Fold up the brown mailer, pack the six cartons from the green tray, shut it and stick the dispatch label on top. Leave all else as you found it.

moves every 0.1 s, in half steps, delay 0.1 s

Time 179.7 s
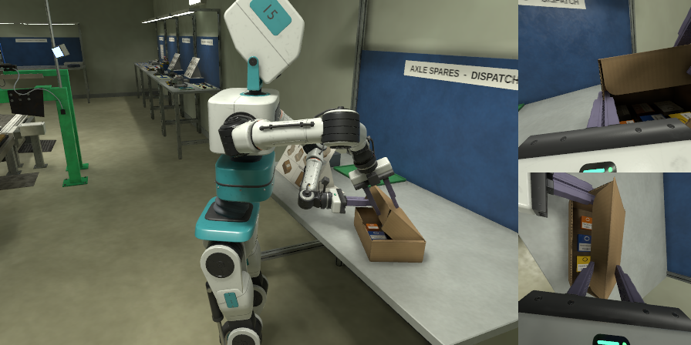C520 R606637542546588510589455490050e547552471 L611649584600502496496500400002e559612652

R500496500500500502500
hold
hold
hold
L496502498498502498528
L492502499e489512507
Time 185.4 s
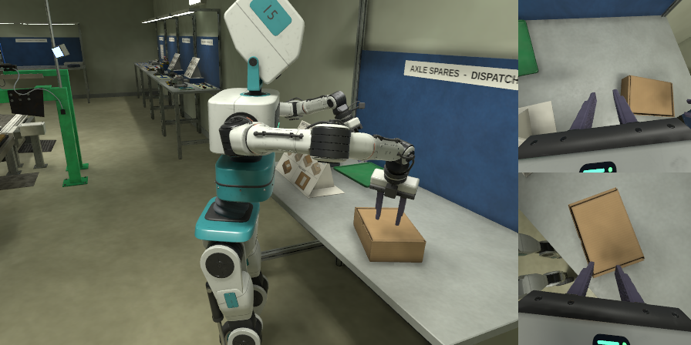C520 R602640527509594532588507452050e538558459 L605620622545587481521469407040e538582698

R512482462512532503500 L485476530496488500500
R511484469510526501500 L489480525498490500500
R508486477508520501500 L494488521498492500500
R503492488 L497494510
hold
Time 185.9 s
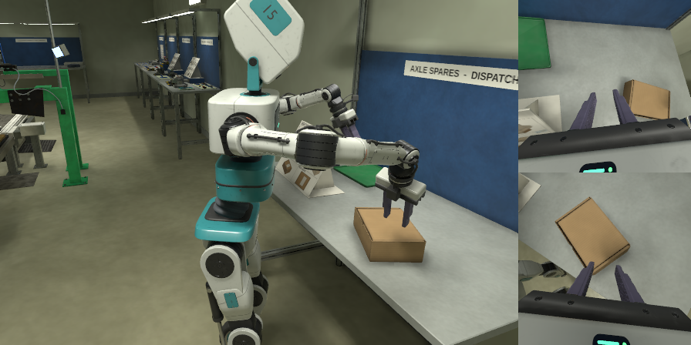C520 R605634517518590539570516430050e530559452 L602614631547587482531465412040e530578703

R500502500500500500500 L500500500
hold
hold
R500500500 B498500496
B494500490
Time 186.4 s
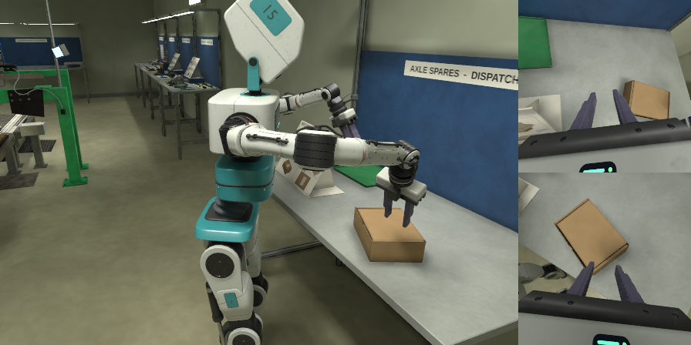C520 R605634517519590540569517429050e530559452 L602613631547587482532465412040e530578703

B490500484
B485500477
L500500498 B481501470
R498500498 B477501464
L500498500 B474501458
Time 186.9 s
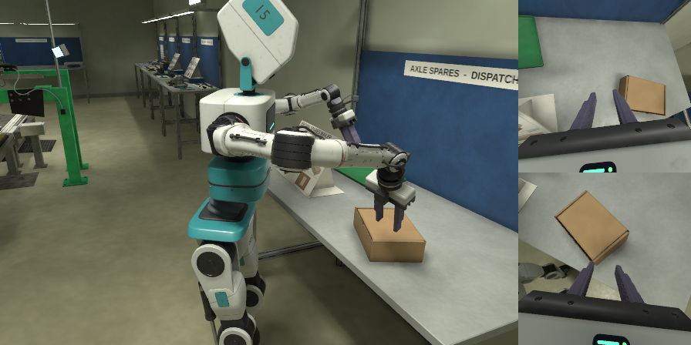C520 R595634509521590538563517425050e515559449 L599614623545587479525465410040e533578700

L500498500 B470501453
B467501447
R498498501 B464502442
B461503437
L500500500 B458503433
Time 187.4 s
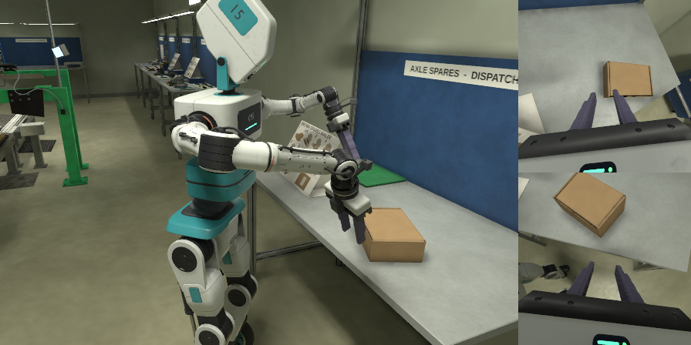C520 R563634491528590533548517414050e473559448 L590613602540587471508465407040e539578690

R500500500 B455503429
R499500498 B453503426
B452503423
L500500500 B451503421
B450504420
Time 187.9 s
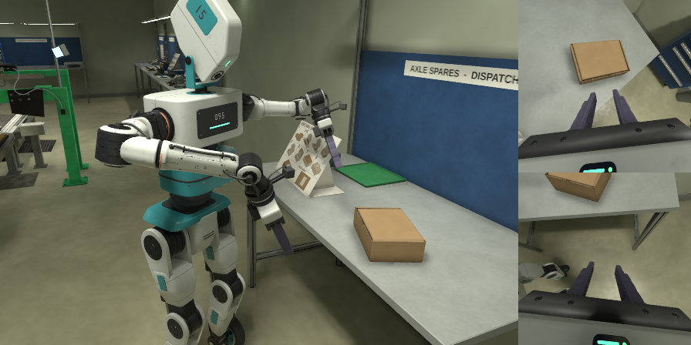C520 R512634477536590524522517404050e414559460 L568613576531587461482465408040e544578675

B449504418
B448504417
B448504417
B449504418
B449504419
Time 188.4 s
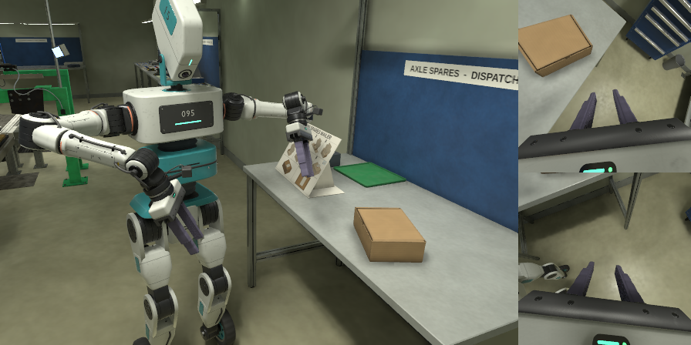C520 R452634479542590512491517402050e354559494 L537614556517587453454465419040e545578657

L500500500 B450504421
B452503423
B454503425
B455503428
L502500501 B457503432
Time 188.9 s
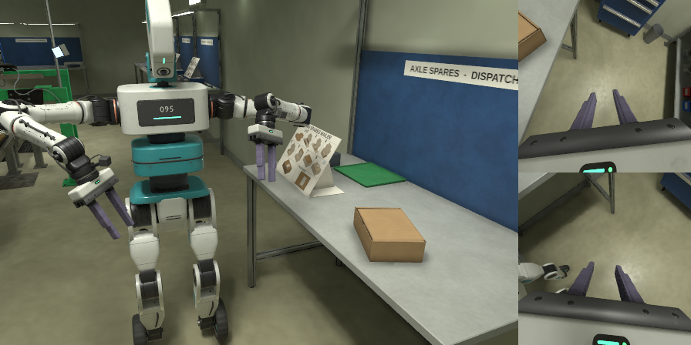C520 R398634498544590499462517409050e309559542 L502613546502587450432465436040e540578640

B460502436
L502500500 B463502441
B466502446
R502500500 B470501451
B473501457
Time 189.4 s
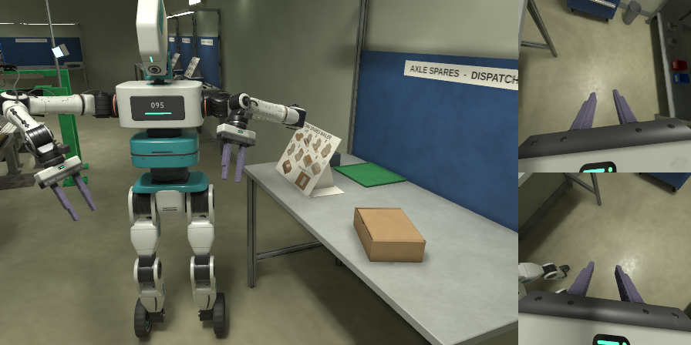C520 R361634525542590488442517421050e285559588 L473613546490587451418465454040e533578628

B477501463
B480501469
R502500498 L502502500 B484500475
L502500500 B489500481
B493500488
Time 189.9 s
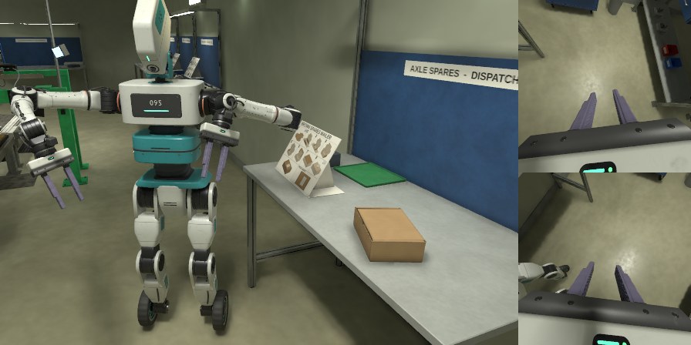C520 R344634543540590482431517429050e276559617 L458613550483587453413465466040e528578623

R502502498 L502502500
L502502500 B497500505
B491500515
B484499526
R502498504 L502496506 B477499536
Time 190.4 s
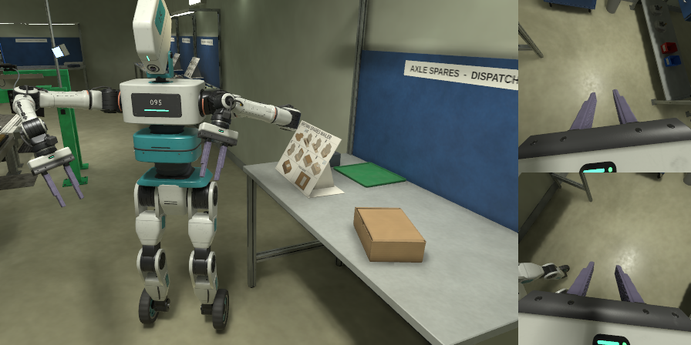C520 R344635546540590483431517429050e277559620 L458614552483587453413465466040e528578626

R502498502 L502498504500498500500 B471499546
B466499555
R502498500 L502500502 B462498562
B458497568
B455497573
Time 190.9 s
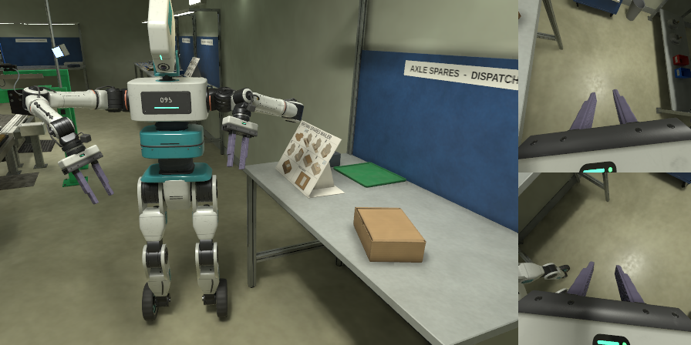C520 R369634555543590491446517418050e289559615 L480614583493587451421465450040e535578668

R500500502 B454497576
B454497577
R500500500 L500500500 B454496576
B455496574
B457497570
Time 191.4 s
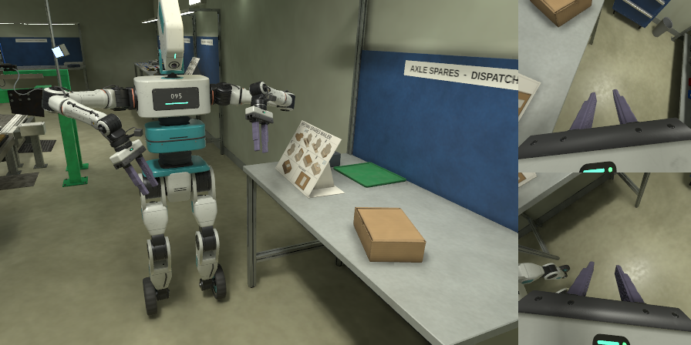C520 R404634577543590503472517406050e310559611 L502614636507587451439465429040e530578733

B460498565
B465498558
B470499550
R498502496 L498500496 B475499541
B481499531
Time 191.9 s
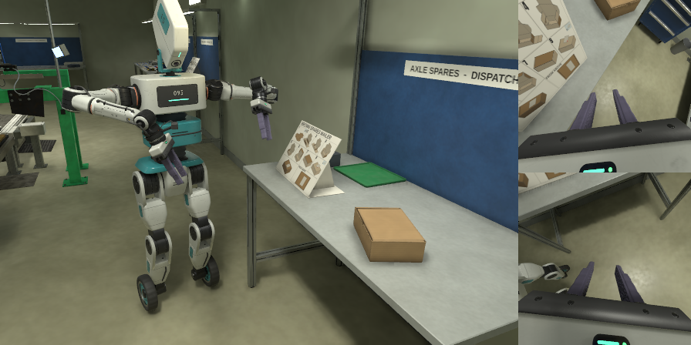C520 R426634602541590513495517402050e327559613 L507613682519587454457465417040e511578784

B488500520
B495500509
R498502499 L501502496
hold
R498500499
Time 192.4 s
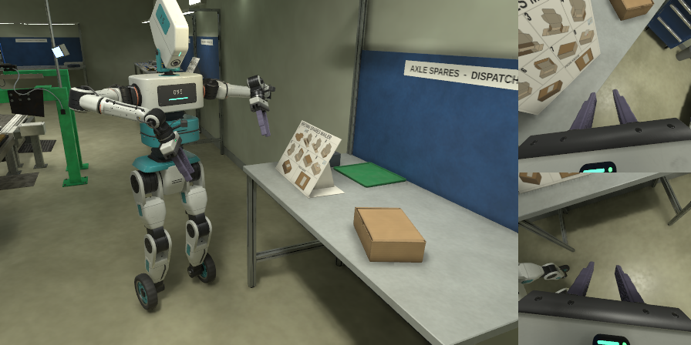C520 R431634610540590516501517401050e331559614 L507613695522587455463465414040e504578796

hold
hold
hold
hold
B501500505
B504500516
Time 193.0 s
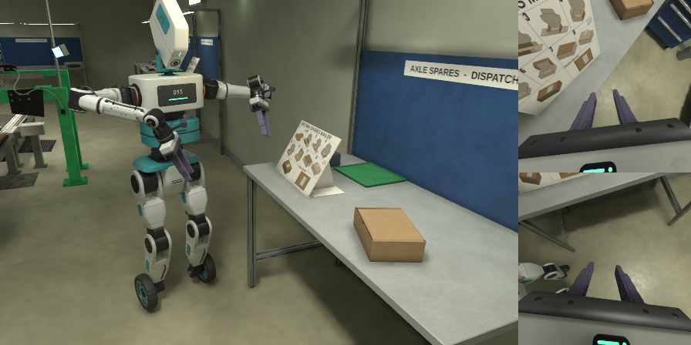C520 R430634609541590516501517401050e331559614 L507613695522587455463465414040e504578796

B507500530
R503500500 L501502501 B509500543
R504500501 B511501554
L500500503 B513501563
L503500503 B514501569
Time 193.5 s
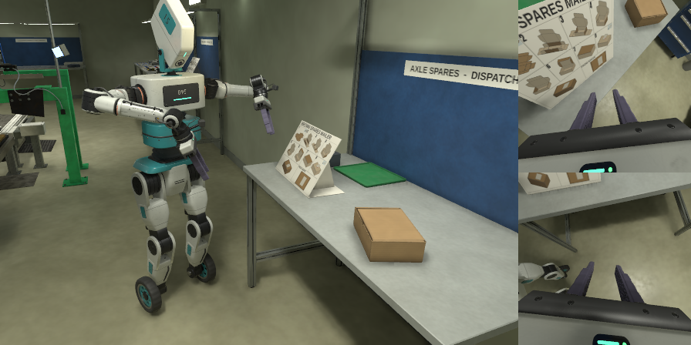C520 R446634613539590520512517402050e351559606 L513613706527587458472465410040e498578809

B515501572
B515501572
B514501570
B513501566
B512501559
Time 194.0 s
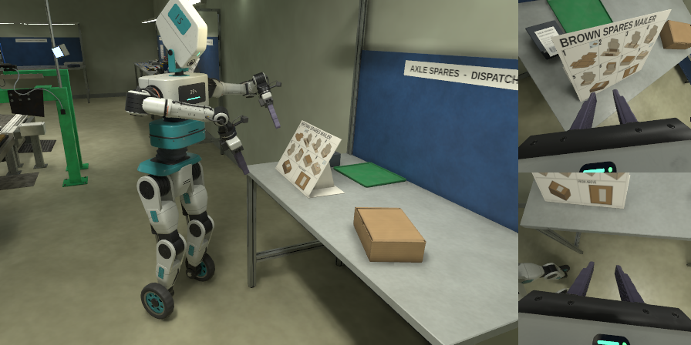C520 R487634633531590531540517410050e394559598 L523613742538587467500465406040e481578834

B511500550
L499500498 B508500539
B505500526
R497498499 L499500498 B502500512
R497500497
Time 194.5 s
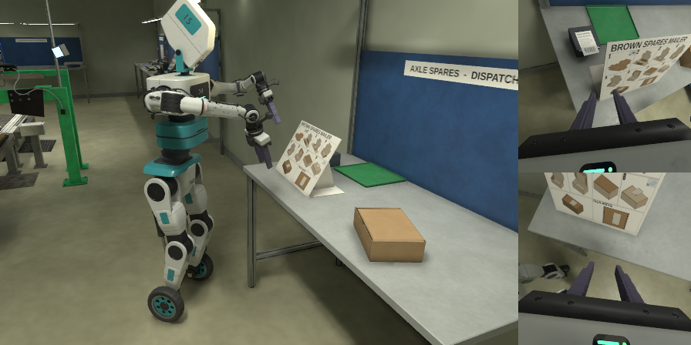C520 R507634650525590535555517418050e422559600 L524614763543587474516465408040e466578847

hold
hold
L500500500
hold
hold
L510510514492498500500
